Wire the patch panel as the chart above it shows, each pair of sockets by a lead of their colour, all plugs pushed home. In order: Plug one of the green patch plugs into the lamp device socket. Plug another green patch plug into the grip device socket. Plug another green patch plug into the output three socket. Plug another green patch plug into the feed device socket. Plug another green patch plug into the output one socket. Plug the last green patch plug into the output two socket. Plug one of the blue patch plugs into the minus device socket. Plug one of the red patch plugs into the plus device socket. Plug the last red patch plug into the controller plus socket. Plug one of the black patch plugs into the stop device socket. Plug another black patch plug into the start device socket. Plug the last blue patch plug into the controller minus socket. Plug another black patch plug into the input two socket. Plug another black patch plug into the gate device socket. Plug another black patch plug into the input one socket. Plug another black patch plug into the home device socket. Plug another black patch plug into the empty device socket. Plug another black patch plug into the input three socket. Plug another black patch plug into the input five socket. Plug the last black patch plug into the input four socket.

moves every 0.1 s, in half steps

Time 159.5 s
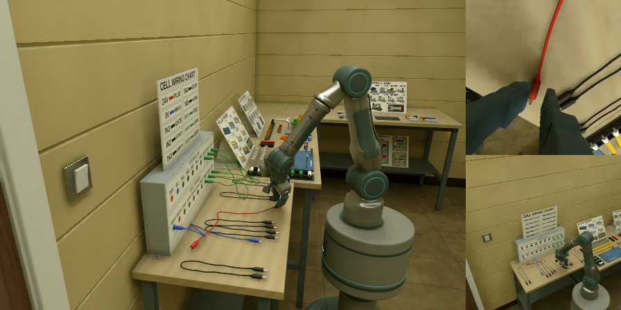C519 R550667584503589546455460580018e609537564

R500522504
R502520501499498502495
R502516501
R502512501500500500495
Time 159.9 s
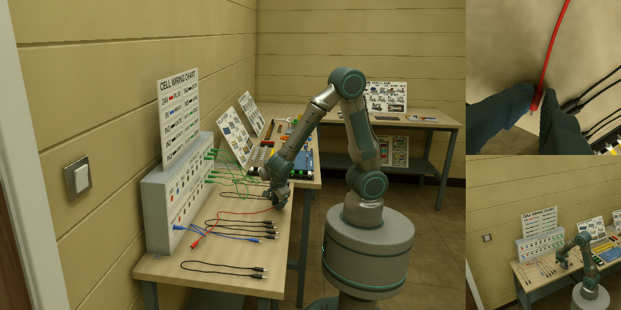C519 R550671585502589546455460580014e605538564

R502510501
R502510501
R502508501
R502510501500500500497
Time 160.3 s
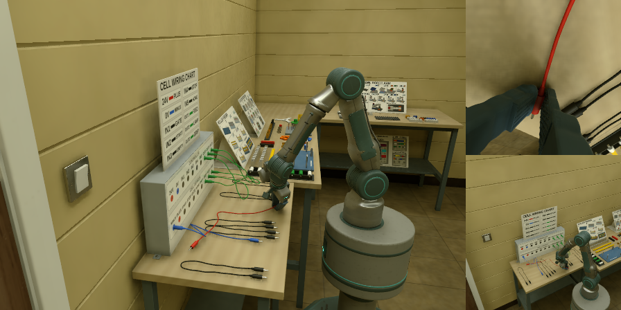C519 R550673585503589546455460580009e603538564

hold
R501510503
R501510503500500500500
R501508503
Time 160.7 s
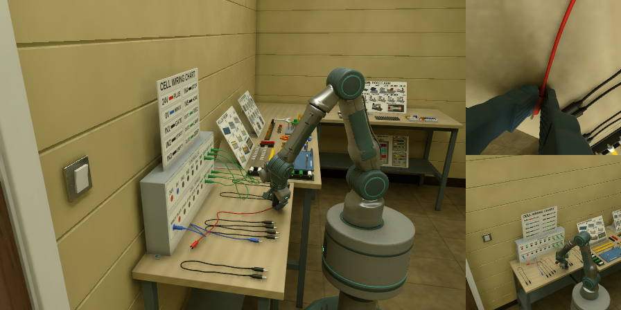C519 R550673585502589546455460580008e603538563

hold
R503504503
R504492502
R504478500
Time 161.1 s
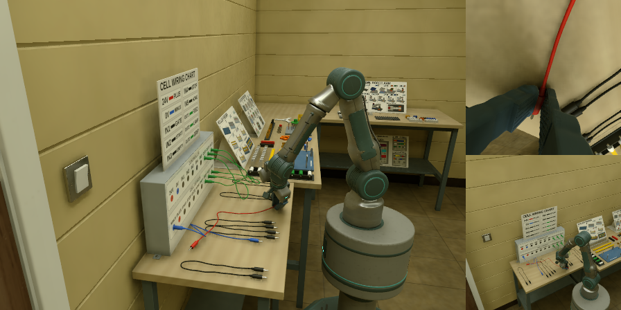C519 R550672585502589546455460580008e604538564

R507462494
R508456492
R505470493
hold
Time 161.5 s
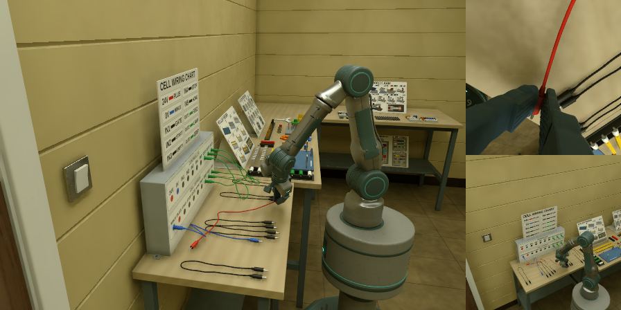C519 R551665583502589546455460580008e611536564

hold
R502498501
R502494501
R496476498501506507500
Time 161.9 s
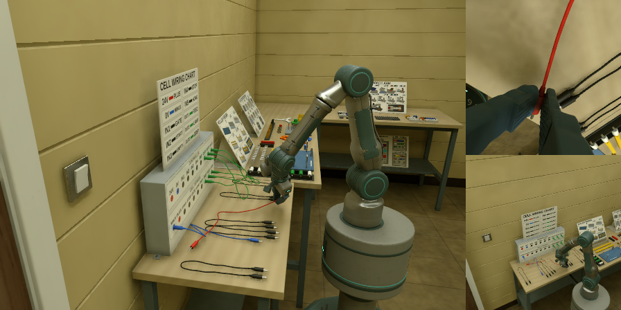C519 R551665583502589546455460580008e611536564

R492458494501514513500
R483444484498528514500
R473436475495542513500
R462422466491556510500
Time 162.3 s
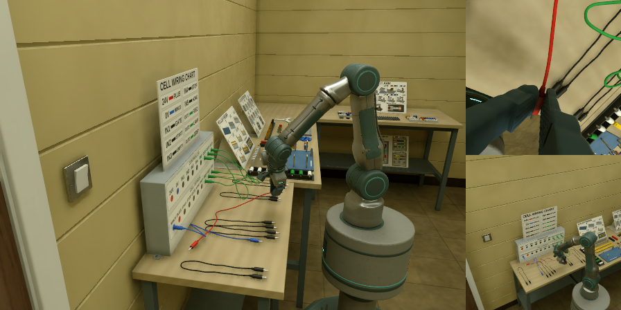C519 R546652579504590544481458589008e616535565

R456412456486568507500
R445406444481576508500
R434402436480580507500
R427398430479582506500
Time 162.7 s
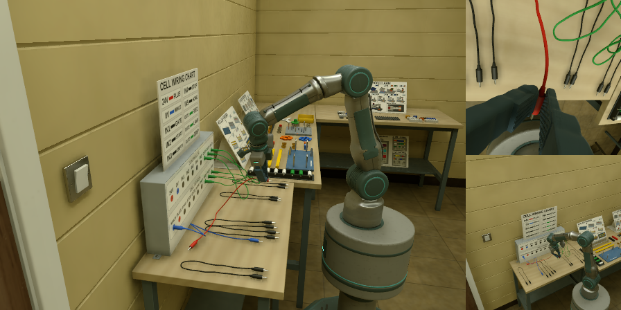C519 R533632566518595524534471589008e610536565

R422398425477582506500
R422398425476582505500
R420400429472582502500
R420398428469582499500
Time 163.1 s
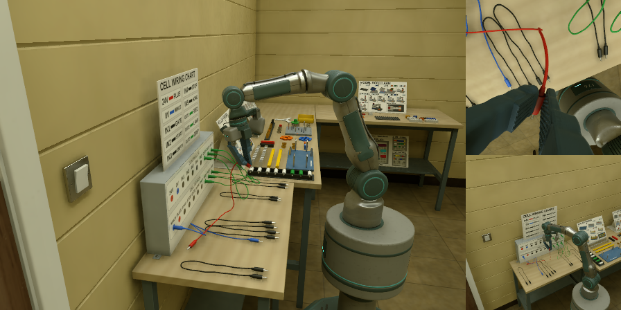C519 R515610550521598494581486557008e597541564

R419396425466584499500
R417396423462584499500
R416398423458584499500
R414396424453584500500
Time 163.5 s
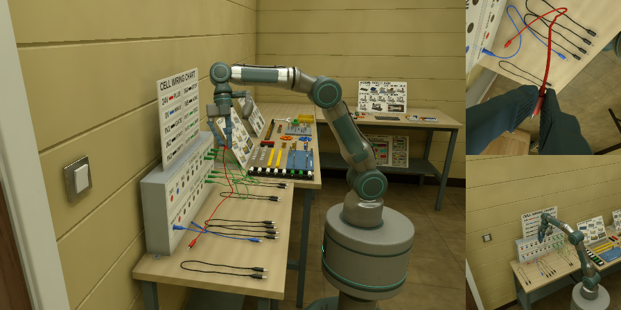C519 R497588534507591459600493502008e586546566

R413392422450586505500
R417390427449586511500
R421390436452586514500
R430390450455588518500
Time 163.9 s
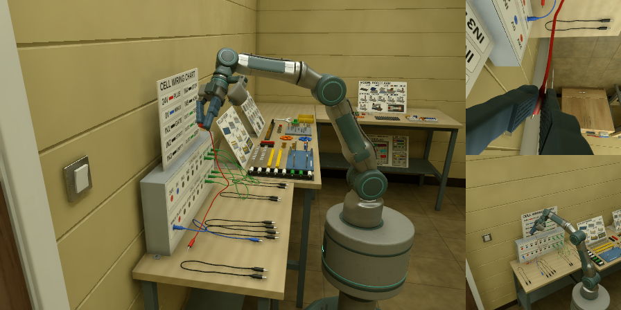C519 R479566519468572438583490445008e590544566

R437392463461588521500
R451392478467582524500
R463392486474574526500
R476392495478560527500
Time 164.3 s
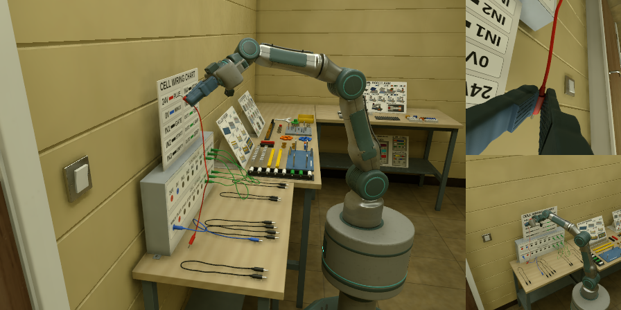C519 R469543514427551455543485411008e604538563

R485392500484546529500
R494392503488530529500
R498394502489518528500
R502404504491510523500
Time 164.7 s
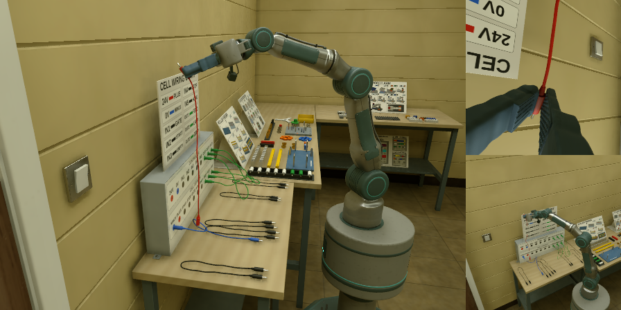C519 R467522515411533468528483406008e609537561

R503418506494506519500
R503434505497504515500
R503448503498502509500
R504464501
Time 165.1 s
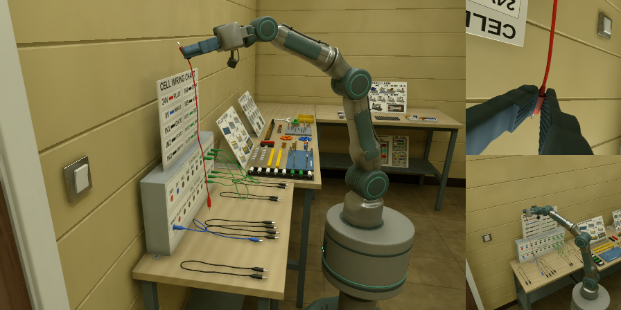C519 R467509515408525469527483405008e607537560

R502480501500502500500
R502490501
hold
hold
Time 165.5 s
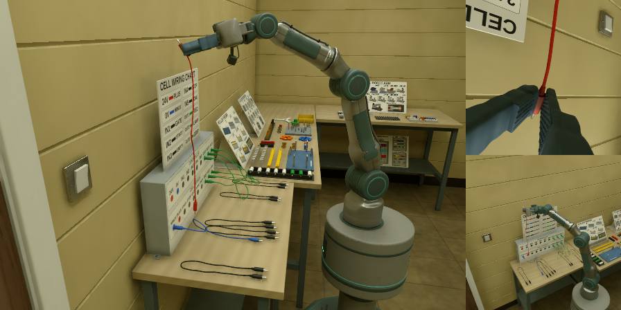C519 R467508515408525470526483405008e606538559

R505496503
hold
hold
hold
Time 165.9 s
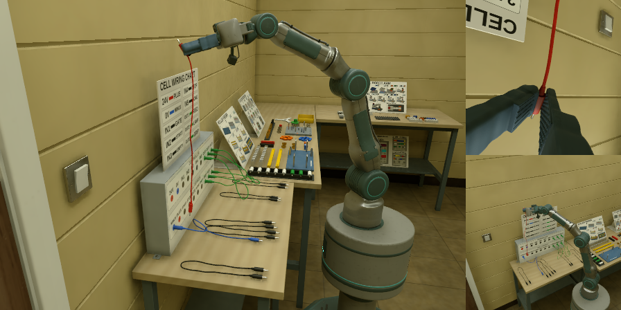C519 R467507515408525470526483405008e606538559

R503494503
hold
hold
R504498501
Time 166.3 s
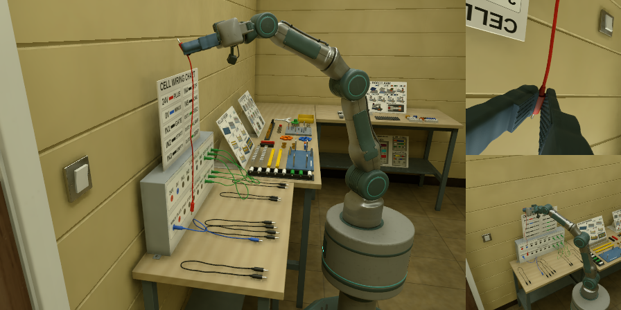C519 R467507515408525470526483405008e606538559

hold
hold
hold
hold
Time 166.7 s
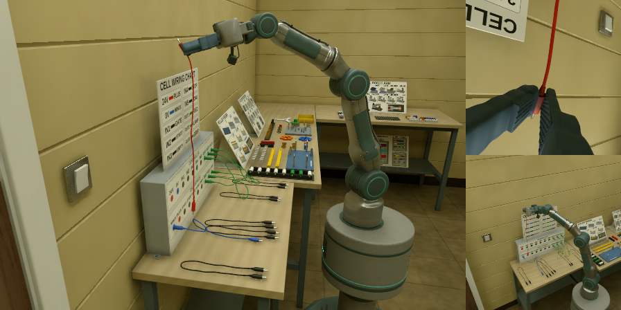C519 R467507515408525470526483405008e606538559

hold
hold
hold
hold
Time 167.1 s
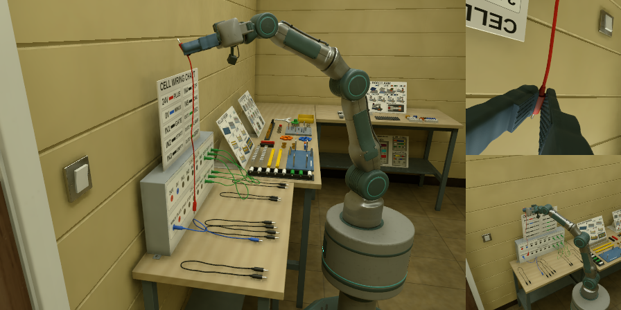C519 R467507515408525470526483405008e606538559

hold
hold
hold
hold
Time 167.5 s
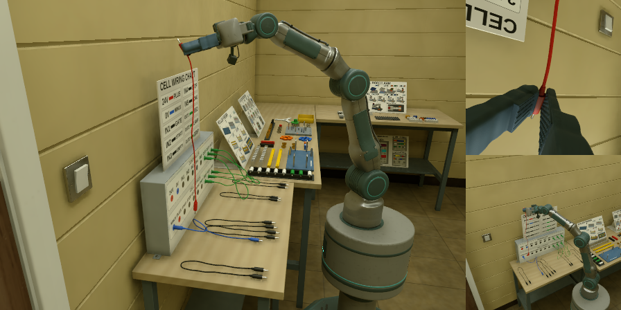C519 R467507515408525470526483405008e606538559

hold
hold
hold
hold
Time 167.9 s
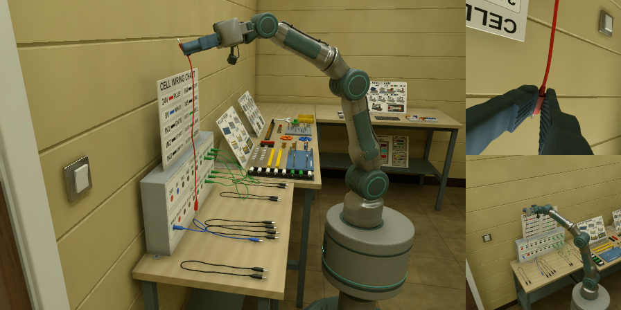C519 R467507515408525470526483405008e606538559

hold
hold
hold
hold
hold
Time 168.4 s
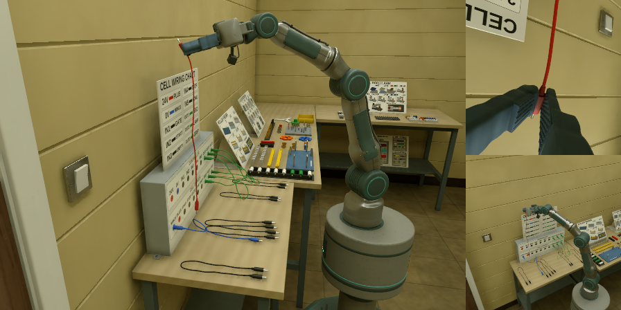C519 R467507515408525470526483405008e606538559

hold
hold
hold
hold
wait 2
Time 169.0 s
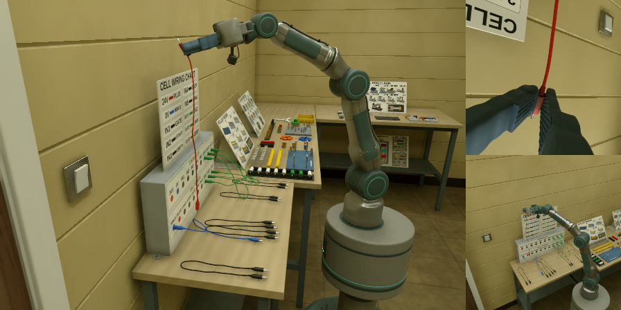C519 R467507515408525470526483405008e606538559

R509498508
R515498516501502497500
R528496529501504496500
R537498541502506493500
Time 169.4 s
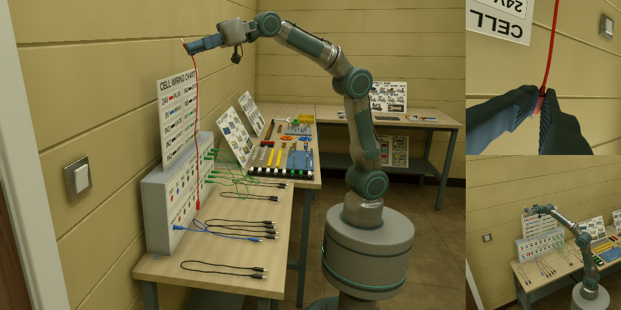C519 R471508519408527472524483405008e609537561

R548500555503508491500
R553500562503508489500
R557500566503510487500
R557500570503510487500
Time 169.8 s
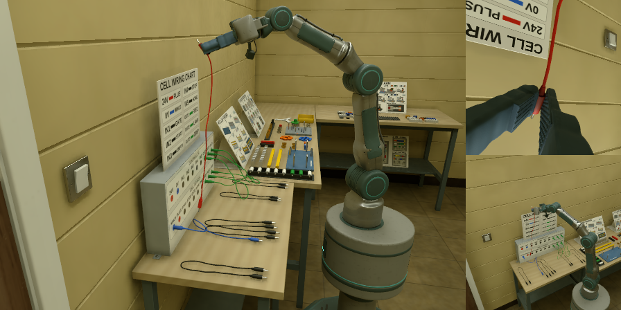C519 R481508532409535478517483403008e619534564

R563502579502512485500
R571500589502514483500
R582500597501516481500
R590502601501516481500
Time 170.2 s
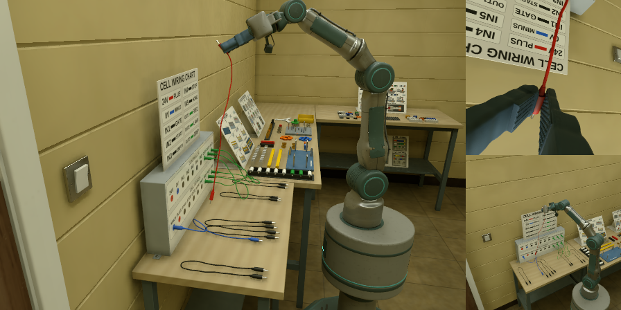C519 R497509551412546487505483402008e630533568

R584508596501514481500
R572518586501512481500
R559546575501512483500
R553570566500512485500
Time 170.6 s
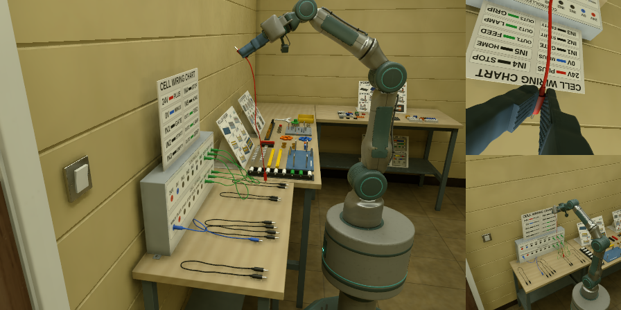C519 R511516569417556495495483402008e641533569

R553582559500510487500
R552586557500510487500
R543586549501508489500
R532582538499506492500
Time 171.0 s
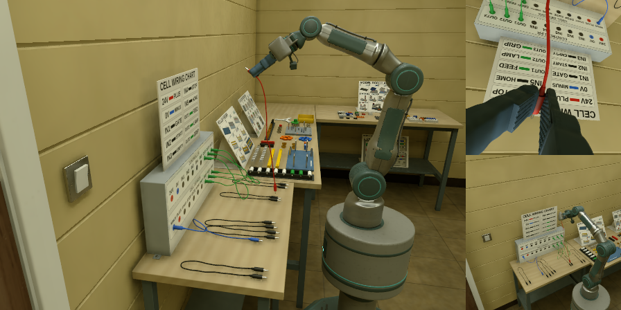C519 R521535580421562499488483402008e655535566

R516566516500504494500
R504552492
R487552464501502497500
R475562443501502496500
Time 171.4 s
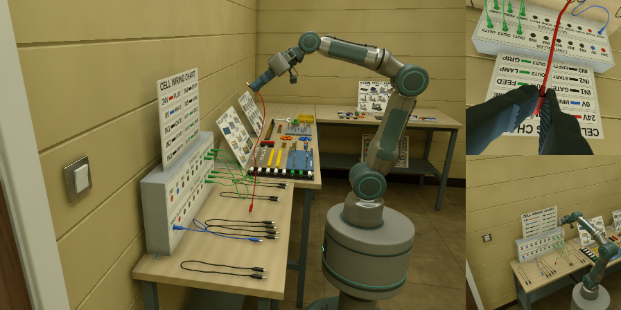C519 R520548577423563500486483402008e659536565

R465574426500500494500
R462582418499498492500
R465586413499498490500
R467588410496498489500
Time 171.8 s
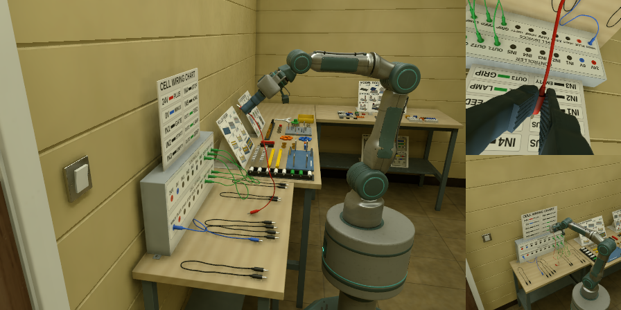C519 R511566559427569500485484402008e653534570

R470586405496498487500
R472584402497498486500
R473588406497496484500
R474594412495496483500
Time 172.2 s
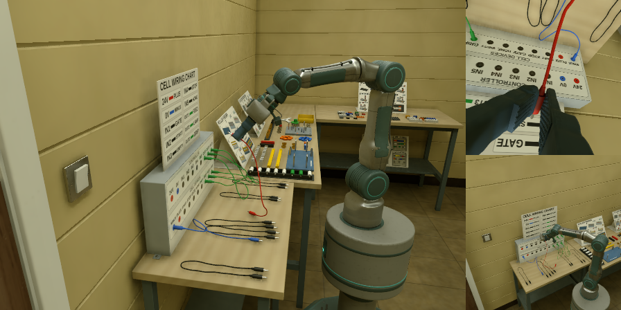C519 R505586539435576498484484403008e639533570

R470594415495498483500
R466590416495498485500
R464592415495496485500
R461594418495496483500
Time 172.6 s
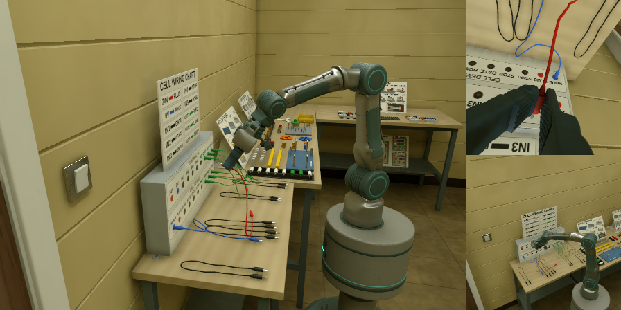C519 R497606521445584495484484403008e621534562

R451594429495496483500
R440590442496498485500
R435586459496498486500
R437584480496496486500
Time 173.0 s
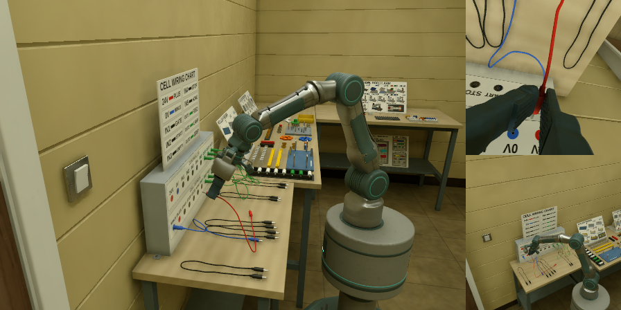C519 R484626509456589493483484403008e599541552

R449584511496496485500
R464584538495496481500
R475580541496494483500
R479576532494494485500
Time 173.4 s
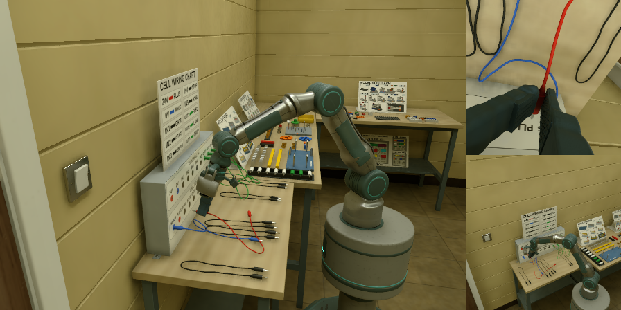C519 R476645515469594489484484403008e583550550

R474558522497496488500
R467540517498500492500
R466520511
R473508510
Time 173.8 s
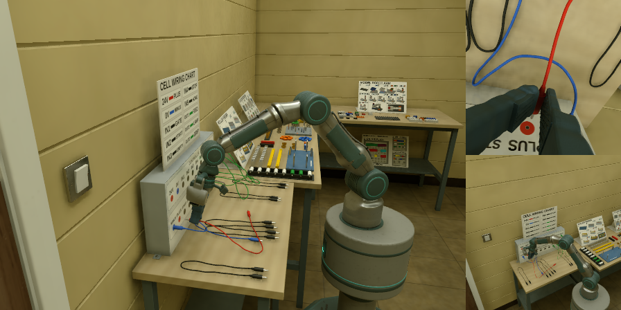C519 R469653518474596488484483403008e573557550

R485500505
hold
hold
hold
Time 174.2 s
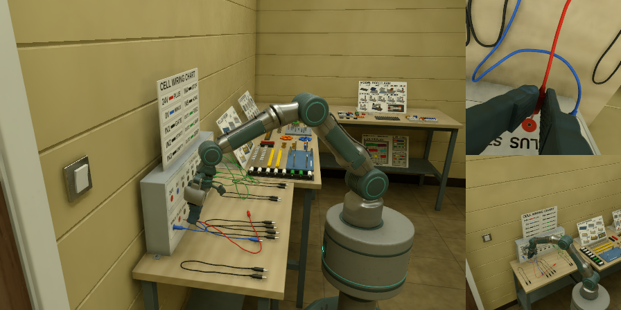C519 R467654518474596488484483403008e571559550

hold
hold
hold
R498494502
R493494504
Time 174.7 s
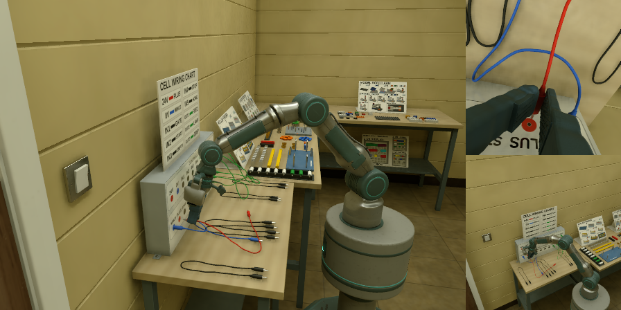C519 R467653518473596488484483403008e571559550

R489496504
R489498504
R489496504
R489496504
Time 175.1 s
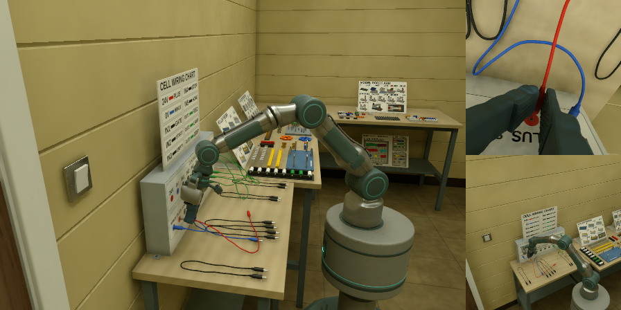C519 R464653519474596488484483403008e569560550

R493496504
hold
hold
hold
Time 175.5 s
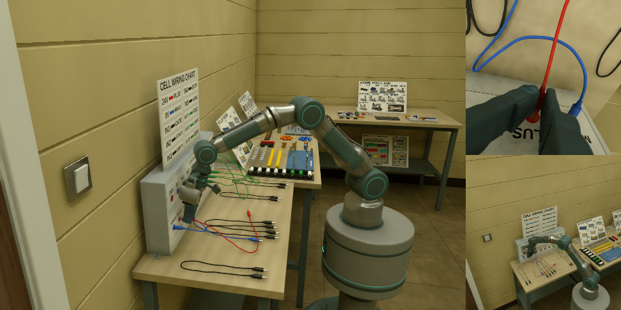C519 R463653519474596488484483403008e568561550

R491496504
R483498506
R481498506
R483498506500500502500
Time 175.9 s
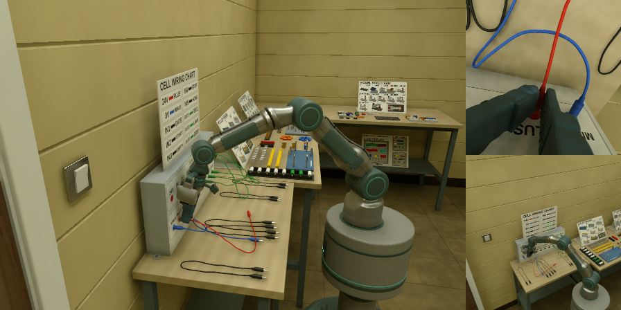C519 R461653519474596488484483403008e566563550

hold
hold
R498498502
R502496502
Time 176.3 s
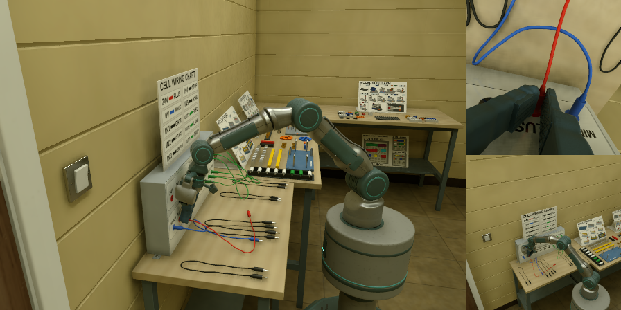C519 R460653519474596488484483403007e566564550

hold
hold
R503496504500500502510
hold
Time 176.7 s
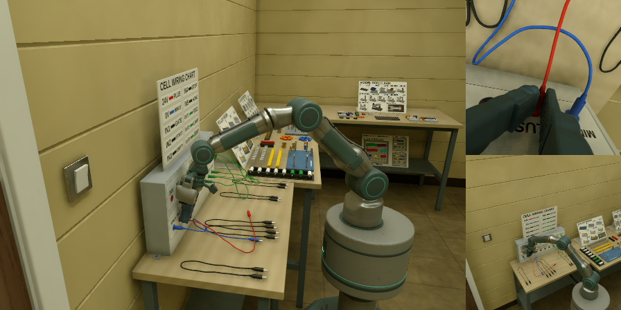C519 R460653519473596488485483403012e566563550

R502496502500500500500
hold
R505494503
R517478503500504500500
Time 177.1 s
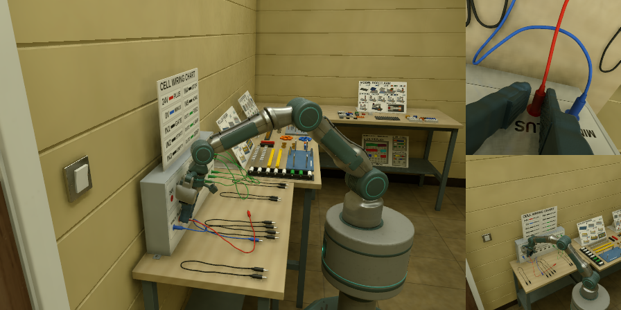C519 R461653519473596488484483403017e566563551

R534462505498510500500
R565462527496524499500
R590476548493538496504
R598492566489550497500
